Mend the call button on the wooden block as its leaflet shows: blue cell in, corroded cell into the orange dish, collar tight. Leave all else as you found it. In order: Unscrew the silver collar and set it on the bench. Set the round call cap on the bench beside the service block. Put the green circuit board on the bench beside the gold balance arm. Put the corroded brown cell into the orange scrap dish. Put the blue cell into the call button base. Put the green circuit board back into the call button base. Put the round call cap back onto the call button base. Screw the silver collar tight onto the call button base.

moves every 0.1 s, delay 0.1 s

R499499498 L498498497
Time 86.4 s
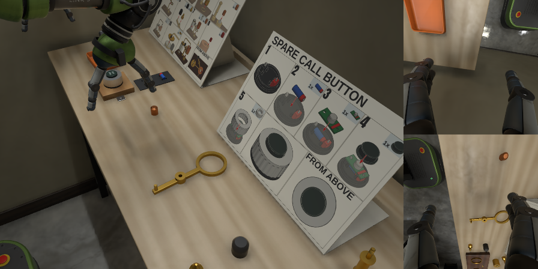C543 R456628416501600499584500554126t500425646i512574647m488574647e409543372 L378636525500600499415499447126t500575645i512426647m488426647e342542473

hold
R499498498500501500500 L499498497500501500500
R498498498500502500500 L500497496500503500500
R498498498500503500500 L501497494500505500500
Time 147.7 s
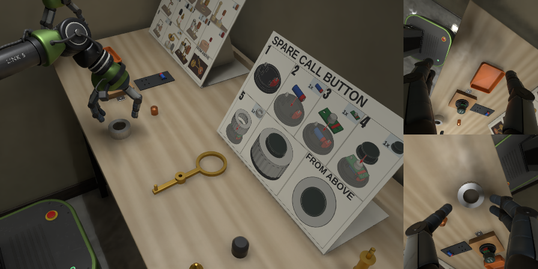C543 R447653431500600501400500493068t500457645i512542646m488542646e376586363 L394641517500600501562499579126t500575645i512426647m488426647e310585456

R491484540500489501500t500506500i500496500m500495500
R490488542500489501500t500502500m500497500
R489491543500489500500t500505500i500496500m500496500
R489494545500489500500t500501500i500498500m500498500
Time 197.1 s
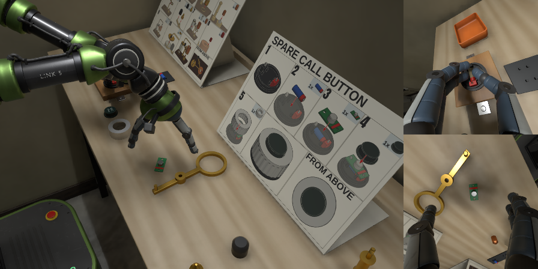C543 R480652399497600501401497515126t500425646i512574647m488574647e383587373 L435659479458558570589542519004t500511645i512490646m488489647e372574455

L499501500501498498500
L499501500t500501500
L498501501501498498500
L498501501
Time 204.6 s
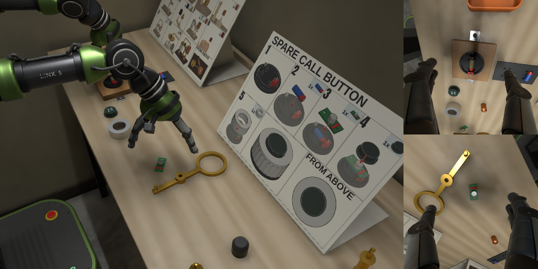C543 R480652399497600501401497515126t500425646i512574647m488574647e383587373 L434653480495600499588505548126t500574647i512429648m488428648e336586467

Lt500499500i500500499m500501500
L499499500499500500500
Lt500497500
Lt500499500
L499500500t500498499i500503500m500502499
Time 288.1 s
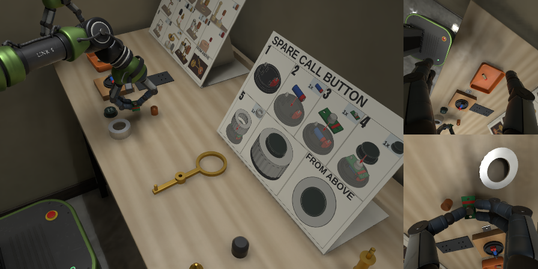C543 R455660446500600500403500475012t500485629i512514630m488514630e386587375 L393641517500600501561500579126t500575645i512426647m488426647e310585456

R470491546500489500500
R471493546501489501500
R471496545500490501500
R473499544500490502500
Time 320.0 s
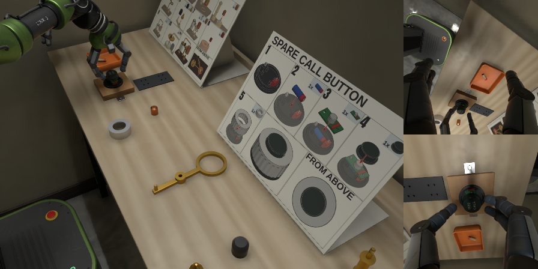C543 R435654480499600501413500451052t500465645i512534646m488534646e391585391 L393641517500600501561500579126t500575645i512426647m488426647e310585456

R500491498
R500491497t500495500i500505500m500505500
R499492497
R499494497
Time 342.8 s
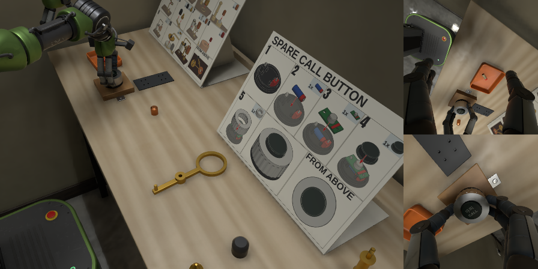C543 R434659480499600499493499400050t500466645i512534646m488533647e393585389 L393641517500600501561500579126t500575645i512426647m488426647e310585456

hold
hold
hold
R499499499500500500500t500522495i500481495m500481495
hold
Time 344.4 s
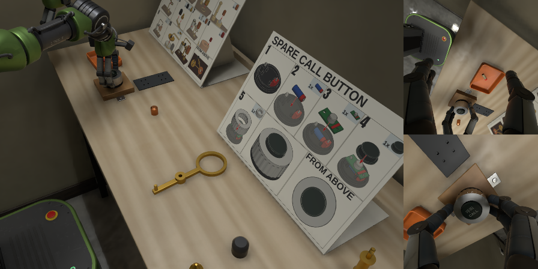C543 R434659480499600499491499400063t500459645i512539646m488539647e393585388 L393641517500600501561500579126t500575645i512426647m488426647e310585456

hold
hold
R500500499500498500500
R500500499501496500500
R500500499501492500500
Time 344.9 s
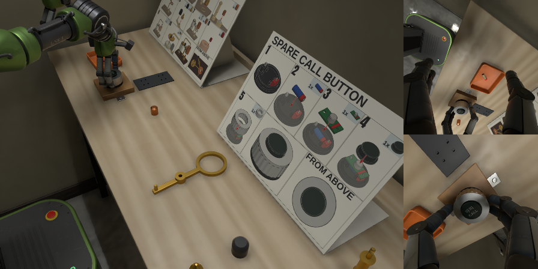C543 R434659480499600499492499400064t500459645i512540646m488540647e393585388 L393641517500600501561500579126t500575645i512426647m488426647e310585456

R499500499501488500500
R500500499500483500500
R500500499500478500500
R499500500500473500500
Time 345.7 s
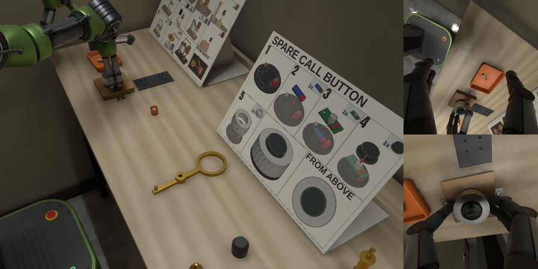C543 R434659480500600499545499411064t500459645i512540646m488540647e396584392 L393641517500600501561500579126t500575645i512426647m488426647e310585456

R500499499500457501500
R499499499500456501500
R499499499500455500500
R499499499500455500500
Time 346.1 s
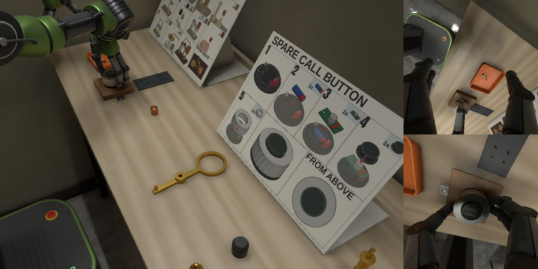C543 R434659480500600499583500444064t500459645i512540646m488540647e402581399 L393641517500600501561500579126t500575645i512426647m488426647e310585456

R499499499500455500500
R499499499499455501500
R499499499499455500500
R500499499499455500500
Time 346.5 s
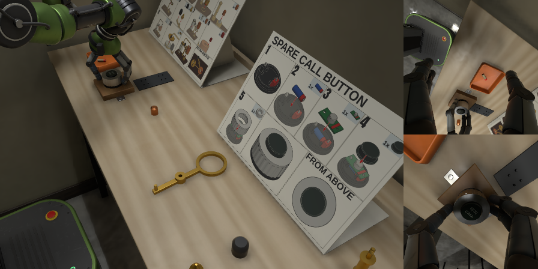C543 R434659480501600500600499496064t500459645i512540646m488540647e407577408 L393641517500600501561500579126t500575645i512426647m488426647e310585456

R500499499500455500500
R499498499500455501500
R499498499500455500500
R500498499499455500500
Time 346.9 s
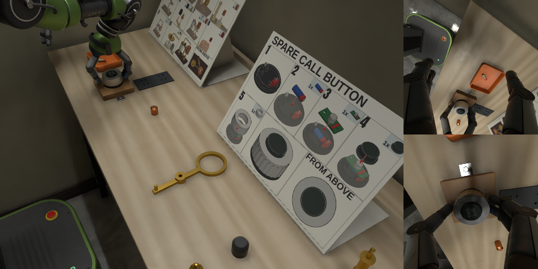C543 R434659480501600500588499548064t500459645i512540646m488540647e410572417 L393641517500600501561500579126t500575645i512426647m488426647e310585456

R500499499499455500500
R500498499499455500500
R499498499500455500500
R499499498500455499500
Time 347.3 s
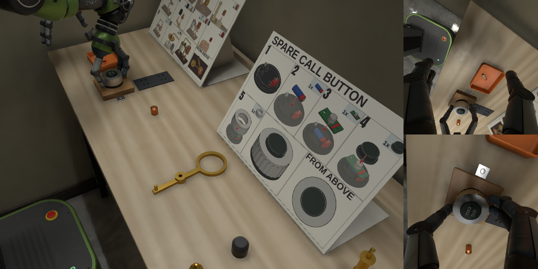C543 R434659480500600500550500587064t500459645i512540646m488540647e409568423 L393641517500600501561500579126t500575645i512426647m488426647e310585456

R499499498500455499500
R500499498500455499500
R500499499500455500500
R499499500500454500500
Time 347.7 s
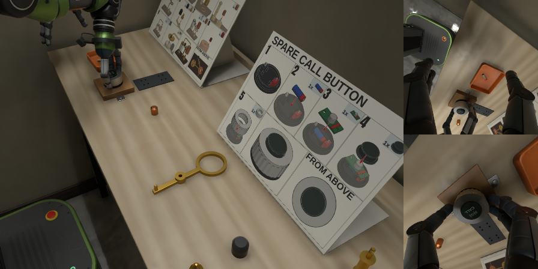C543 R434659480501600501498499600064t500459645i512540646m488540647e405570423 L393641517500600501561500579126t500575645i512426647m488426647e310585456

R499500500500454499500
R499500499500455499500
R500500498500455499500
R500499498500455499500
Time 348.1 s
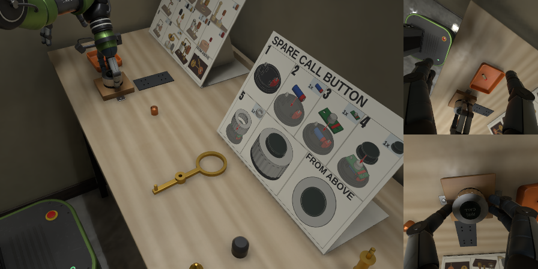C543 R434659480500600501446499584064t500459645i512540646m488540647e400574418 L393641517500600501561500579126t500575645i512426647m488426647e310585456

R500499499500455499500
R500499499500455499500
R499499499500455500500
R499499499500455500500
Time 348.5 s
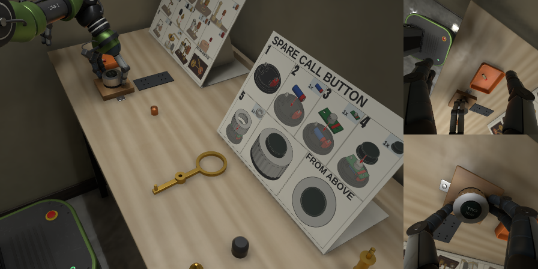C543 R434659480500600501410499543064t500459645i512540646m488540647e395579409 L393641517500600501561500579126t500575645i512426647m488426647e310585456

R499499499500455500500
R500499499501456499500
R500499499501458499500
R500500499501461499500
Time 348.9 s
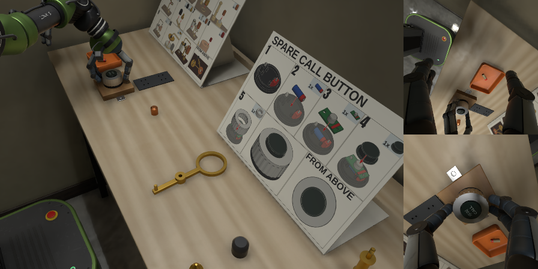C543 R434659480499600500400499491064t500459645i512540646m488540647e393583400 L393641517500600501561500579126t500575645i512426647m488426647e310585456

R500500499501463500500
R500500499501467500500
R500499500501470500500
R499500499501475500500
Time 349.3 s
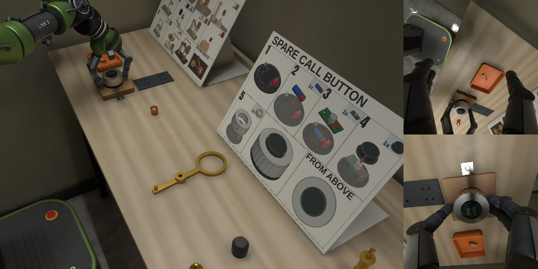C543 R434659480499600500414499450064t500459645i512540646m488540647e391585393 L393641517500600501561500579126t500575645i512426647m488426647e310585456

R500499499501479499500
R500499499500485500500
R499499499500490500500
hold
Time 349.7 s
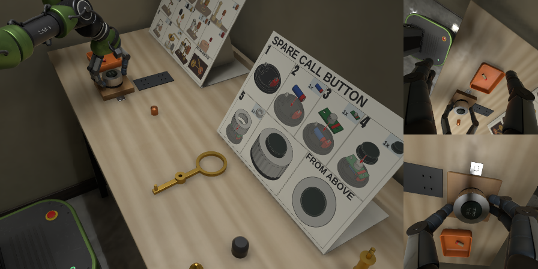C543 R434659480499600500428500430064t500459645i512540646m488540647e391585389 L393641517500600501561500579126t500575645i512426647m488426647e310585456

hold
R500499499500499500500
hold
hold
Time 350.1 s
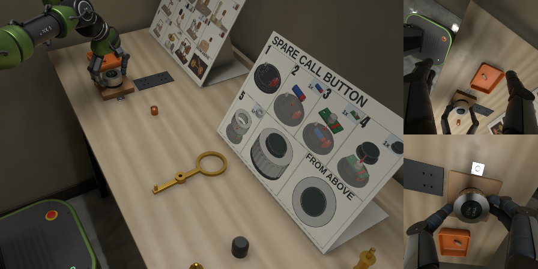C543 R434659480499600500430500428064t500459645i512540646m488540647e391585389 L393641517500600501561500579126t500575645i512426647m488426647e310585456

hold
Rt500505500i500493500m500493500
Ri500490500m500490500
Rt500505500i500495500m500495500
Rt500505500i500501500m500499500
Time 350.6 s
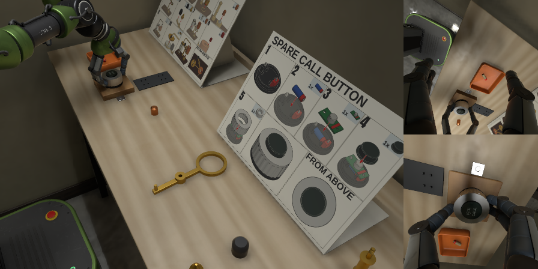C543 R434659480499600500430499428055t500463645i512535646m488535647e391585389 L393641517500600501561500579126t500575645i512426647m488426647e310585456

Rt500501500i500499500m500498500
Rt500510499i500491499m500491499
Rt500518496i500483497m500484497
Rt500522494i500480496m500480495
hold
Rt500523493i500480495m500480495
hold
Rt500522494
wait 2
R499499500501501500500
R499499499501503500500
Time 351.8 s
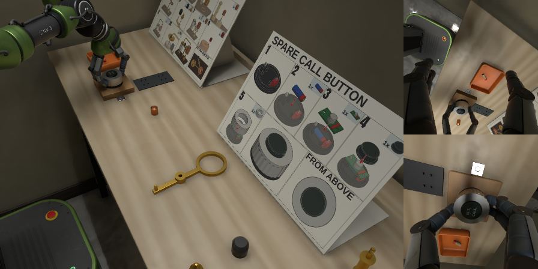C543 R434659480499600500431499428050t500466645i512534646m488533647e391585389 L393641517500600501561500579126t500575645i512426647m488426647e310585456

R499499499500505500500
R500499499500507499500
R500499500500510499500
R500499500500513500500
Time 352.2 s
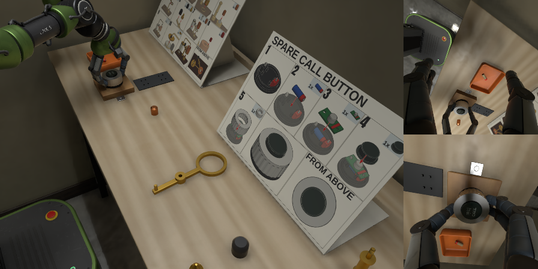C543 R434659480499600500426500433050t500466645i512534646m488533647e391585390 L393641517500600501561500579126t500575645i512426647m488426647e310585456

R500499500500516500500
R499499500501519500500
R499499500501521500500
R499499500500523500500
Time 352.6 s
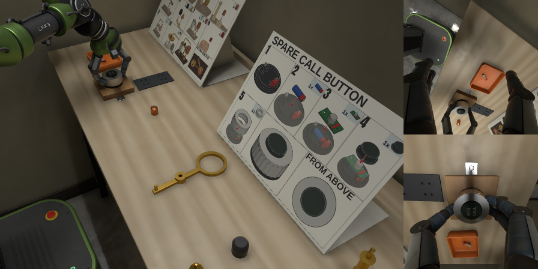C543 R434659480499600500416499446050t500466645i512534646m488533647e391585391 L393641517500600501561500579126t500575645i512426647m488426647e310585456

R500499499500525500500
R499499499500527499500
R499499499500529499500
R499499500500531500500
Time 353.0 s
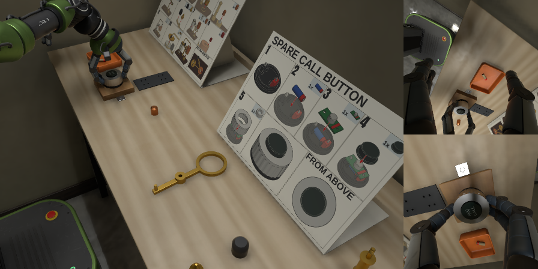C543 R434659480499600501404500472050t500466645i512534646m488533646e392584395 L393641517500600501561500579126t500575645i512426647m488426647e310585456

R499499499500532500500
R499499499500533500500
R499499499500533500500
R499499499499533500500
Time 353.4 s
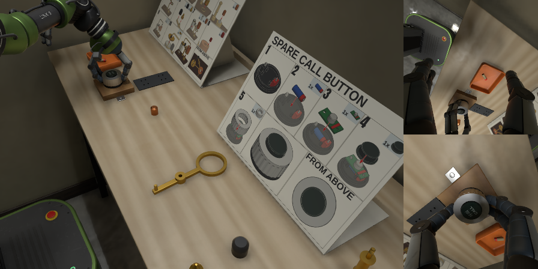C543 R434659480500600501401500514050t500466645i512533646m488533646e393582403 L393641517500600501561500579126t500575645i512426647m488426647e310585456

R499499499499533500500
R499499499499533500500
R499500499500534500500
R499500499500534500500
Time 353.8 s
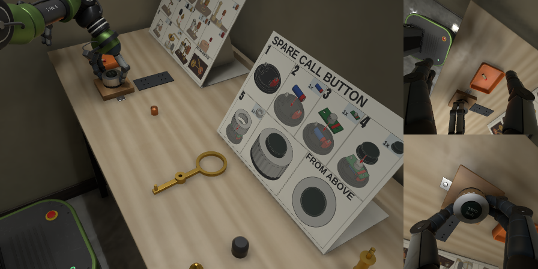C543 R434659480500600501412500547050t500466645i512533646m488533646e395579409 L393641517500600501561500579126t500575645i512426647m488426647e310585456

R499500499500533500500
R499500499500533500500
R500500499500533501500
R500500499500534501500
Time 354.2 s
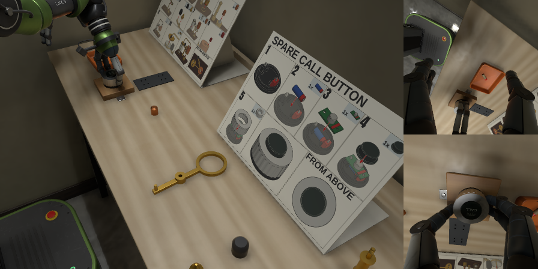C543 R434659480501600501437500578050t500466645i512533646m488533646e398576416 L393641517500600501561500579126t500575645i512426647m488426647e310585456

R499499499500534501500
R499499499500534501500
R499499499500533501500
R499499499500533501500
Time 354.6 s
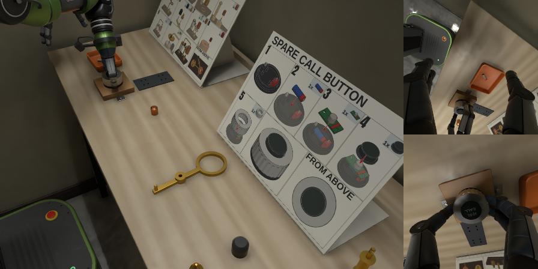C543 R434659480501600501473499596050t500466645i512533646m488533646e402572421 L393641517500600501561500579126t500575645i512426647m488426647e310585456

R499499499500533500500
R499499499500534500500
R499499499500534500500
R499499499500533501500
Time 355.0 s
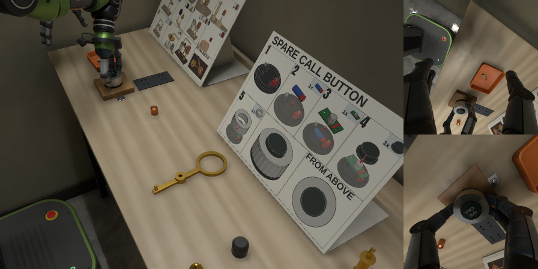C543 R434659480501600500513499599050t500466645i512533646m488533646e406569424 L393641517500600501561500579126t500575645i512426647m488426647e310585456

R499499499500533501500
R499499499500533501500
R499499499500533500500
R498499499501533500500
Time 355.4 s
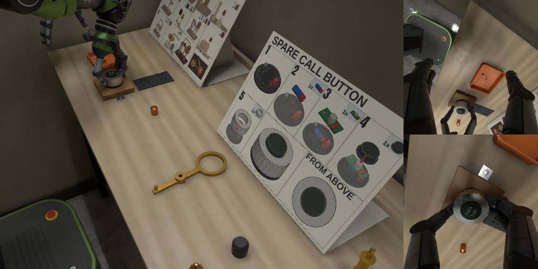C543 R434659480501600500551500586050t500466645i512533646m488533646e409568424 L393641517500600501561500579126t500575645i512426647m488426647e310585456

R499499499501533500500
R499499500501533501500
R499499500500533501500
R499500500500534500500
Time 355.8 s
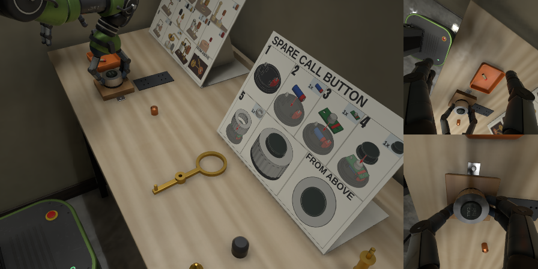C543 R434659480501600500580499559050t500466645i512533646m488533646e410570420 L393641517500600501561500579126t500575645i512426647m488426647e310585456

R499500500500534500500
R499500500501533500500
R499500500501533500500
R499500500501533500500
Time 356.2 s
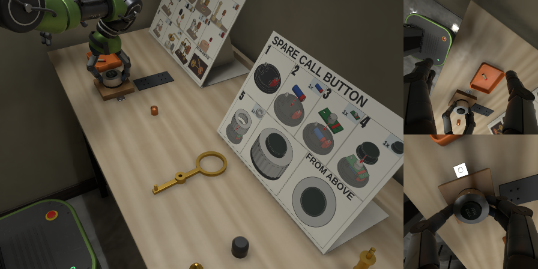C543 R434659480501600499597500523050t500466645i512533646m488533646e409574414 L393641517500600501561500579126t500575645i512426647m488426647e310585456

R499500500500533500500
R499500500500533500500
R499500500500533500500
R499500500501533500500
